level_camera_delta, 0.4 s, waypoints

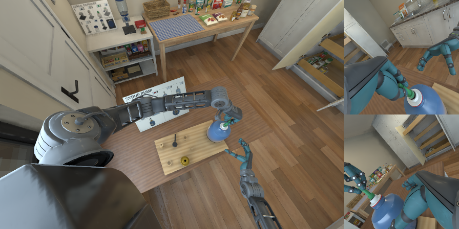R 364 685 133, -51 27 82, 85 0 53, 96, tips 15 -12 123, 21 106 124, 4 106 125, -13 107 122. L 318 598 247, 8 100 -4, -99 9 14, 2, tips 15 -37 125, 24 -54 127, 6 -54 125, -10 -43 55. Base. Camera 1668, 0 90 44, 100 0 0

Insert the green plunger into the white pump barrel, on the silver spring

R500500500t500500500i500500500 L500516500500500500498t502489497i498508497m500505498r500501501 B500500500
